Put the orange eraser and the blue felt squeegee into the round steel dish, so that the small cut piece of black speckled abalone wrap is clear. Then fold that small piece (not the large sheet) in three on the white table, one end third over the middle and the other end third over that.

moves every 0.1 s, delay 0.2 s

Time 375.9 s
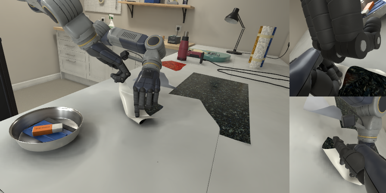C524 R473550383499600499587501549000t563597579i522567593m505567594r487566598l469558585e399483420 L500567371496597478517522596000t521456580i516445626m506457575r490460566l478461560e450521454

R496508490l500501501 L499503499i498495501
R493516483501500500500 L501503499i499496501
R494523482 L502502499i499498500
R498526484501499499500e508512487 L503503499i499499500
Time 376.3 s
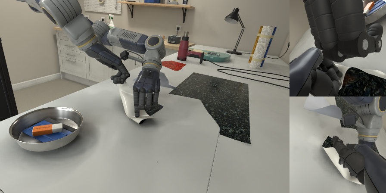C524 R472552381499600499587501549000t564596579i522569599m505572605r487567600l470560586e400485418 L500567371496597478518523596000t521456580i516445626m506457575r490460566l478461560e450520454

R501526490e507512488 L505503500i499500500
R503523495500500500500e505513492 L506503501
R502514499e503509495 L505503502i499500500
L505503502i500501500
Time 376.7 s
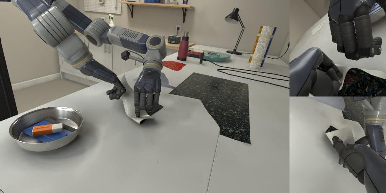C524 R471563375500600500587500550000t564596579i522569599m505572605r487567600l470560586e403491413 L501567371495597478518523596000t521456580i516448626m506457575r490460566l478461560e450517451

hold
Li500502499
hold
Li500500499
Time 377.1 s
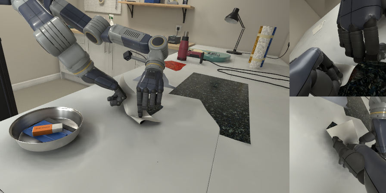C524 R472566375500600500587500550000t564596579i522569599m505572605r487567600l470560586e403491413 L502567371495597478518523596000t521456580i517450625m506457575r490460566l478461560e450516450

Li499497501
Li499497501
R500500500
R504500502 L500503501
R509501504 L501503499
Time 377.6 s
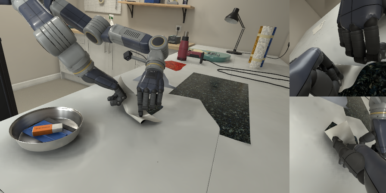C524 R472565375500600500587500550000t564596579i522569599m505572605r487567600l470560586e403491413 L502567371496597478518523596000t521456580i517453624m506457575r490460566l478461560e450516450

R512502505 L501503498
R511504504 L501503498
R508507503t500500501 Li499496501
R506510502
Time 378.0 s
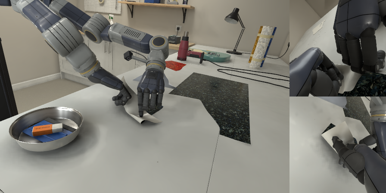C524 R477566377500600500586500550000t565595579i522570599m505571604r487567600l470560586e404493412 L503567370496597478518523596000t521456580i517454624m506457575r490460566l478461560e450514447

R504512500m499502502 Li499496501
R501513498m499503502 Li499495501
R499514497t498501500m499503502 L499503500
R499514497m499503502 Li499495502
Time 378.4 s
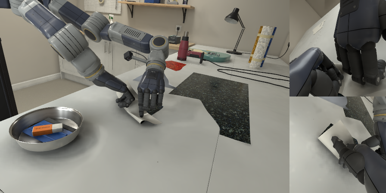C524 R478569378501600501586498551000t566595580i522570599m505571604r487567600l470560586e404495411 L503567370496597478517523596000t521456580i517453624m506457575r490460566l478461560e450513447

R499512497 Li499494502
Ri501500500 Li499496501
Rt500499501r501500500
Li499499500
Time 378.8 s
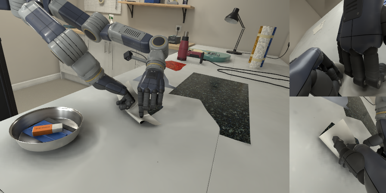C524 R479571378503600501586497551000t564597579i522570599m505572605r487567600l470560586e404496410 L503566370496597478517523596000t521456580i517450625m506457575r490460566l478461560e450514447

hold
R497509499i500501501m499502503r500499501 Li500501500
R493509504t500499502m498502503e497500506
R490509510e497499508
R489509514t501498501m499500502
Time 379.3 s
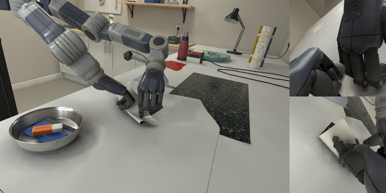C524 R478571378503600501586497550000t564596579i523570600m505573605r488568600l470560586e404496411 L503566370496597478517523596000t521456580i517451625m506457575r490460566l478461560e450514447

R488508517m501499501
R487508519t502498500m502498501 L498503501
R487507521t502499500m503497500r500501500
R488506521
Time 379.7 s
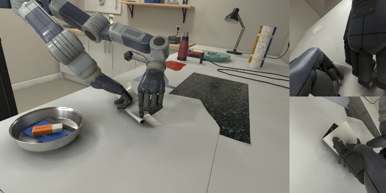C524 R475571382503600501588497548000t563595580i523570600m502574606r488567600l470560586e401495417 L503567369496597478518523596000t521456580i517453624m506457575r490460566l478461560e450514447

R489506521i500500499m503500500 Li499497501
R490505522t500501499
R490505523i500501500 Li499496501
R490505524m502504502e493498510
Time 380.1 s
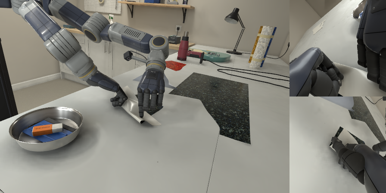C524 R472572387502600500588498547000t565594580i522569599m504569604r488568600l470560586e398494422 L503567369496597478518522596000t521456580i517453624m506457575r490460566l478461560e450514447

R491505521m502505503 L499503502
Rm503506503 Li499495501
R497505511
Rm503507503
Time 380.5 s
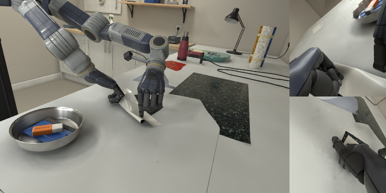C524 R469572392502600500588498547000t565595580i522570599m504568604r488568600l470560586e395493426 L503567370496597478517522596000t521456580i518454624m506457575r490460566l478461560e450513447

Li499494502
R500505508i501500501m503508504
R503505502m503508504 L499503502
R507506495m502509504 Li498493502
R509506490m502510504
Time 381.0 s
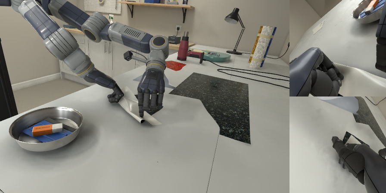C524 R469572392502600501588498547000t565595580i523570600m506569604r488568600l470560586e396493425 L503566370496597478517522596000t521456580i517453624m506457575r490460566l478461560e450513447

R511506485
R513506482i499501500m499511504
R513506479 L501504498
R512506477i499500499m497508504 Li499498500
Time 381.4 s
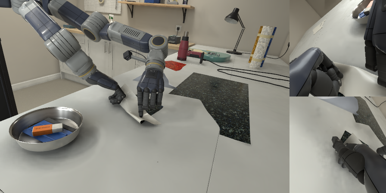C524 R471572388502600501586498551000t565595580i524570600m509571605r488567600l470560586e400495419 L503566371496597478517523596000t521456580i517450625m506457575r490460566l478461560e450513447

R512506476m496507504e511502479 Li499499500
R511506476r500500499e510503479 L500504498e500501499
R510507474t496501501m496504503e509506480 Li499499500e500503500
R510507475t493502502m496502502 L500504500
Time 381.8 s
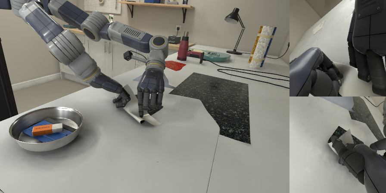C524 R476571382502600502585497552000t568594578i523570599m508577606r488567600l470560586e404496412 L503566370496597477517523596000t521456580i517451625m506457575r490460566l478461560e450512446

R508507477t496502501m496501501r499501501
R504507483m496499501
R501508487t501500500m496494500 L499503500
Rm497492500r498502502 Li499500500
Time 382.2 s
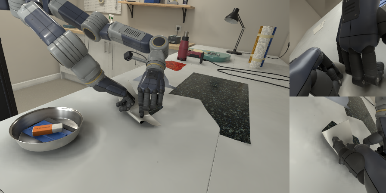C524 R480571375503600502585497552000t564596580i522570599m506580607r488566599l470560586e406497407 L503567370496597477517523596000t521456580i517451625m506457575r490460566l478461560e450513446

Rm497492500 Li500501500
Rm498491500 L498503499
Rm498491499r499503502
Li500503499
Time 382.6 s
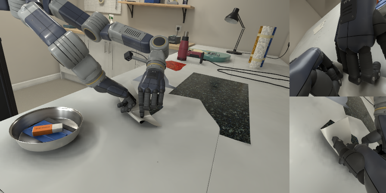C524 R480571376503600501585497553000t564596580i522570599m504577607r487566600l470560586e406497407 L503566370496597477517523596000t521456580i517449625m506457575r490460566l478461560e450513447

Rm499490498 Li500504499
Rm499490498r499504501
R497503491m500489497 Li501505498
R497494494m500489497
R496492501m500490497r500503501 Li500504499
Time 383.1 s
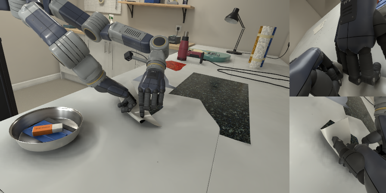C524 R480571376502600501585497552000t564596580i522570599m504575606r487567600l470560586e405496407 L503567370496597477517523596000t521456580i517451625m506457575r490460566l478461560e450513447

R494495513r501499500
R494500519m500499500r501498499 Li500501500
R495508513m501505501e498501505 Li499498501
R497514505m501507501 Li499498501
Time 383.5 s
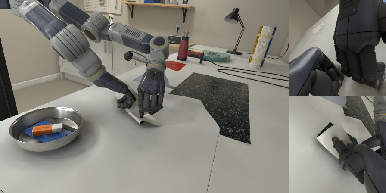C524 R479569379500600500587499550000t564596580i522570599m504565604r487568601l470560586e403495412 L503567369496597478518523596000t521456580i518455623m506457575r490460566l478461560e450513447

R498514502m501508502
R498512502m501508503 Li499498500
R498511502m501509504 L497503500
R497504503r500498500
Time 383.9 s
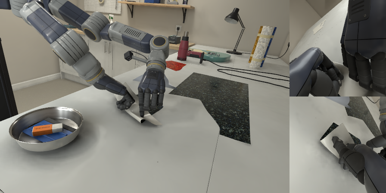C524 R478572380502600501587498549000t564596580i522570599m505567602r487569600l470560586e403496412 L503566370496597478517523596000t521456580i518454624m506457575r490460566l478461560e450513447

R495493506i500500501m501510504
R494489514m501510505r500497500 L498503500i500499500
R492490522r500499500
R490499520 Li499495502
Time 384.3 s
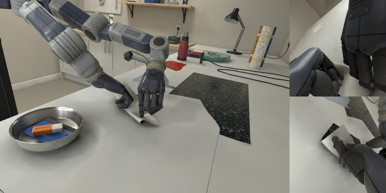C524 R477569382501600501587499549000t564596580i522570600m505574605r487567600l470560586e402494415 L503567370496597478517523596000t521456580i518455623m506457575r490460566l478461560e450513447

R492509511m500502501r500501500e497501505 L498503502
R496515504i500500499m501500500 Le500501499
R498515500m500498500 Li499496501
R498512500m500497500
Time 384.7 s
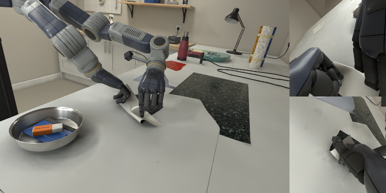C524 R475571388501600500587499549000t564596580i522570600m505577607r487567600l470560586e400494420 L503566370496597478517523596000t521456580i517453624m506457575r490460566l478461560e450513447

Rm500497501
R495504500m500497502 Li499495501
R493493502i500500501m500497503
R491489508m500496502
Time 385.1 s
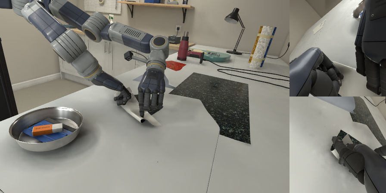C524 R475571388502600501587498549000t564596580i522570599m505576605r487567600l470560586e399495420 L503567370496597478517523596000t521456580i517453624m506457575r490460566l478461560e450513447

R490491516m501496500e493491512
R490499517m501497500
R493509510 Li499494502
R496514504m500499500 Li499493502
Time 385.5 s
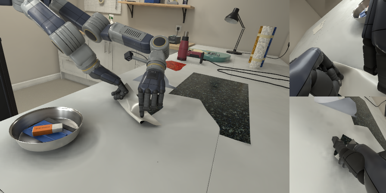C524 R471568394500600500587499549000t564596580i522570600m505571606r487567600l470560586e396492425 L503567370496597478517523596000t521456580i517453624m506457575r490460566l478461560e450514447

R497515502i500500499m500500499
R497513501m500501500
Rm500502501
hold
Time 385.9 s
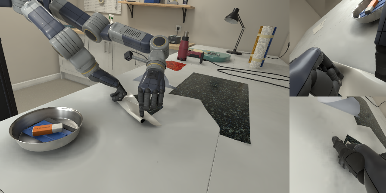C524 R471572395502600501587498549000t564596580i522569599m505570604r487567600l470560586e396494426 L503566370496597478517523596000t521456580i517452624m506457575r490460566l478461560e450513447

Ri501500501m500503503
Li498493501
R497509500
Rm501504504
R498504500
R498495499 Li498492502
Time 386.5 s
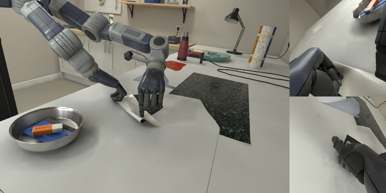C524 R471572394503600501587497549000t564596580i523570599m505570603r487567600l470560586e396494426 L503567370496597478517523596000t521456580i517452624m506457575r490460566l478461560e450513447

R502488495m500504504
R507484488e509492489 Li498491502
R513485477i499500500e514494479 Li498491502
R518491467m500501500e519499470
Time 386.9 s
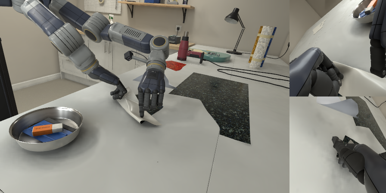C524 R473566391500600500587499550000t564596580i523570600m505574608r487567600l470560586e397492424 L503567370496597478517523596000t521456580i517451625m506457575r490460566l478461560e450513447

R519499465m500499498e519505466
R517506468m500498497e516509468
R512512476e512511473 Li498490502e499499498
R505517487 Li498489502
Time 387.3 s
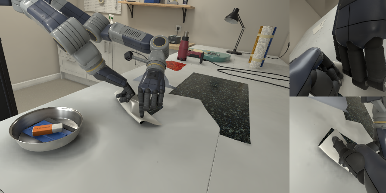C524 R480566378500600500587500550000t564596580i522570600m505574606r487567600l470560586e404493410 L503567370496597478518523596000t521456580i517452624m506457575r490460566l478461560e450514447

R500517495 Li498489502
R498516498
R498514498m499498501
hold
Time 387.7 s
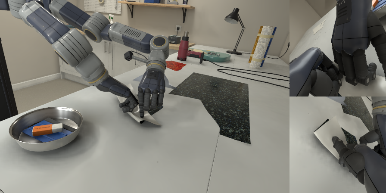C524 R482571375502600501586498550000t564596580i522570600m505573604r487567599l470560586e406497406 L503567370496597478517523596000t521456580i517448626m506457575r490460566l478461560e450513447

R496511497r500500501 Li499494501
hold
Rm499498502 Li499495501
Rr500500502
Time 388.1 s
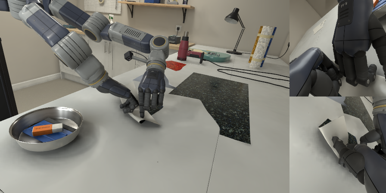C524 R482572375503600501586497550000t564596580i522570600m505573604r487567599l470560586e406497406 L503567370496597478517523596000t521456580i517448626m506457575r490460566l478461560e450513447

Ri501500500 Li499495500
R496504497m499498502 Li499496500
R496495499
R494489506r500501501
R491487516r500500499e493489517
R490490526i499500500m501499500e491489521
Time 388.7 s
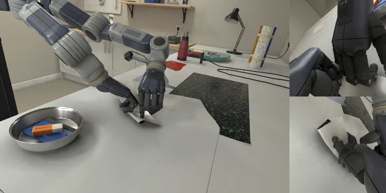C524 R481570376501600500586499550000t564596580i523570600m504572606r487567601l470560586e405496408 L503567370496597477517523596000t521456580i517450625m506457575r490460566l478461560e450513447

R492495530m501501499 Le499499496
R495500528 L498503501
R499503522
R501507515m500501500
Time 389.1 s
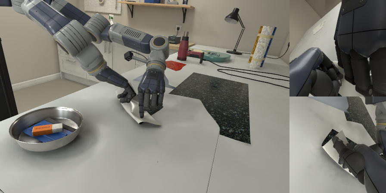C524 R478566387500600500587500550000t564596580i522570600m505571606r487567600l470560586e401492418 L503567370496597478517523596000t521456580i517450625m506457575r490460566l478461560e450514447

R502509509m500501500 Li499493501
R502510505 L498503500
R501509502m500502500
R500507501
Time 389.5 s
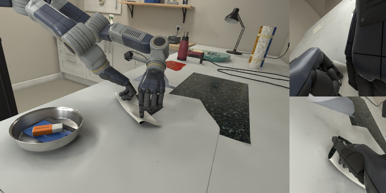C524 R479569393500600500587500550000t564596580i522570599m505571605r487567600l470560586e400495419 L503567370496597478517523596000t521456580i517451625m506457575r490460566l478461560e450514447

Li498492501
R499503500m500504503
Rm500505503
Ri501501500m501505504
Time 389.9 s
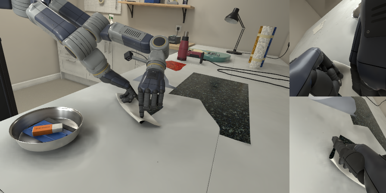C524 R480571393501600500587499550000t564596580i522569599m505570603r487567600l470560586e400495419 L503567370496597478517523596000t521456580i517450625m506457575r490460566l478461560e450514447

Rm501506504r500501501
R498502500 L497503499
R496503499m500506504 L495503498
R494503498m500506504 L493503497i498492501
R492503497m500506504 L492503497
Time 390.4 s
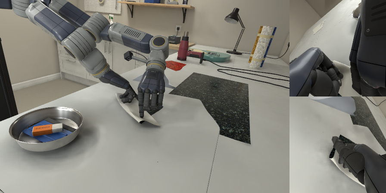C524 R479571392501600500587499549000t564596580i523570599m505571604r487568600l470560586e400495419 L503567370496597478517523596000t521456580i517451625m506457575r490460566l478461560e450515448

R491503497i499499500r500500499 L491503496i498491501
R490503496r500499499 L489503495
R490503496m501501502 L488503495
R491504496m501498502 L489503496
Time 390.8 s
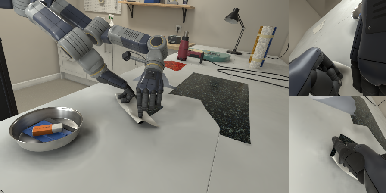C524 R477571391501600501587499549000t564596580i522570599m505578606r487568600l470560586e399495421 L502567369497597478517523596000t521456580i517451625m506457575r490460566l478461560e450518451

R492504497m501495501 L490503497
Rm501493500
Rm500491500 Li498490502
Rm500490499
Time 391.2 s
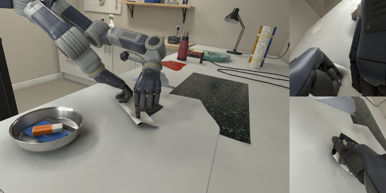C524 R476571391501600501587498550000t564596580i522570599m505579607r487567600l470560586e399495421 L500567369497597478517523596000t521456580i517451625m506457575r490460566l478461560e449520452

Rm500490499
R493504496m500490498 L493503497
R491504494
R490503494m500493498
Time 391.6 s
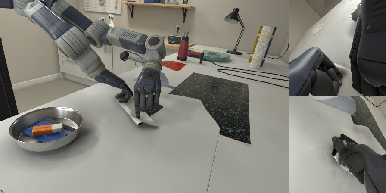C524 R476571391501600501587499550000t564596580i522570599m505574606r487567600l470560586e399495421 L500567369497597478517523596000t521456580i517450625m506457575r490460566l478461560e449520452

R491503493
R492503494i501500500
R492503494
hold
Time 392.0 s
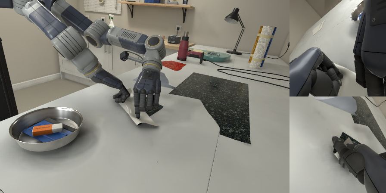C524 R473571390501600501587499550000t564596580i522570599m505571605r487567600l470560586e398494422 L500567369497597478517522596000t521456580i517450625m506457575r490460566l478461560e449519452

Rm500497499
Rm500499500
hold
Rm500500501
R498505497m500501501 Li498490502
R499508498i499500500
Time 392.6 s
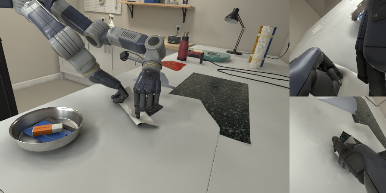C524 R473571390501600501587499550000t564596580i523570599m505569604r487567600l470560586e398494422 L500567369497597478517522596000t521456580i517450625m506457575r490460566l478461560e449519452

R500510499m500502501e503503495
R499510498
R499510498m500504503 Li498490502
R499508498i500500501m500505503r500501501
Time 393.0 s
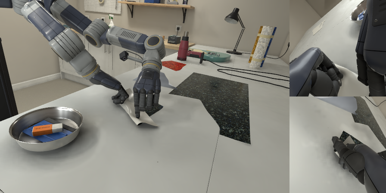C524 R473572390502600501587498550000t564596580i522569599m505568603r487567599l470560586e399494421 L500566369497597478517522596000t521456580i517450625m506457575r490460566l478461560e449519451

R500500495m500506504
R502491491m500507504
R509488481
R515491471m499505502
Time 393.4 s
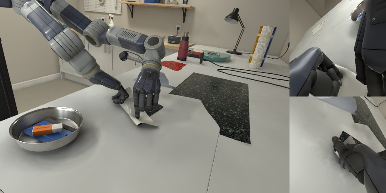C524 R473570389501600501586498550000t564596580i522570600m506571605r487568600l470560586e399494420 L500567369497597478517523596000t521456580i517450625m506457575r490460566l478461560e449519451

R513498472
R509504479e510504479
R504510488m499500500e506505486
R501515494m499499500e504509490 L495502499
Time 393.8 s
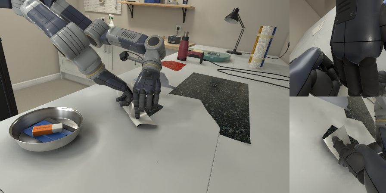C524 R479569378500600501587500550000t564596580i522569600m505575607r487568600l470560586e404495411 L500567368497597478517522596000t521456580i517450625m506457575r490460566l478461560e449520452

R500514497m499498500 L498498500
R498512496m499498500 L501492501i499492501
R497511496i500501500 L505481503i499494501
Rm499498501r500499500 L511472507
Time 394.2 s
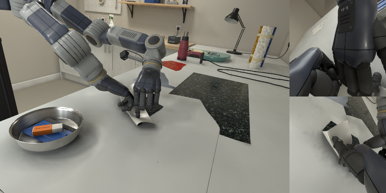C524 R480572378502600501586498551000t565596580i522569600m505574605r487568600l470560586e405496409 L500565369497597478517522596000t521456580i516447626m506457575r490460566l478461560e450518451

Rm499497501 L515473514499495500500i499495501
R497508495t499500500i501501500 L515480521498489500500i500502499e504509533
R498500493m499497501r500498500 L514488527496484500500i501505499
R500490490i501502500m499496501 L514491529495483500500i501504499
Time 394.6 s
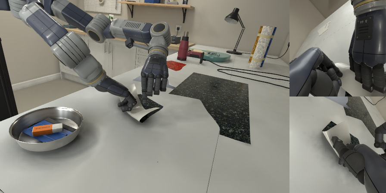C524 R480572378503600501586497551000t565595580i522569599m505574605r487568600l470560586e405497409 L506554375498597476510524597000t521456580i516448626m506457575r490460566l478461560e452516458

R505489483t499501500 L512492528496483499500
R510494480i499500500 L509492524497485499500i500501500
R507504484r500501500 L505495515498491500500
R501511492m500501500e504506487
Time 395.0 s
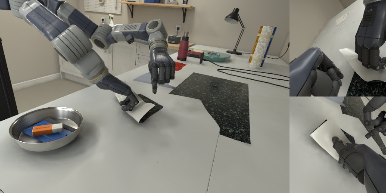C524 R483568372500600500586500550000t564596580i523571599m504570606r487566600l470560586e406496404 L513551387505595471486530594000t521456580i517452625m506457575r490460566l478461560e451526474

R499514497e502506492 L499499501
R498515497m500502501
R497514497
R497512497m500502503
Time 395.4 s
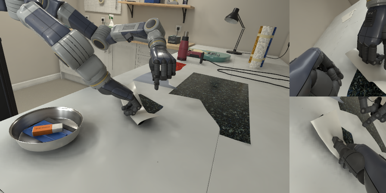C524 R484571370502600501586498550000t564596580i522570599m504570603r487567599l470560586e407497401 L513550389506595470483530594000t521456580i517452624m506457575r490460566l478461560e450526475

R498502495m501503503
R500493493 L500500499
R505491487m500503503r500500501
R509494483
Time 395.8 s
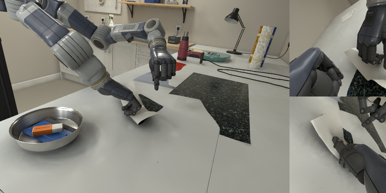C524 R484570369501600500586499550000t564596580i522570599m506572605r487567600l470560586e407497400 L514551389506595470483530594000t521456580i517452624m506457575r490460566l478461560e450526475

R506503485
R501512492
R498514497m499500500
R498515497
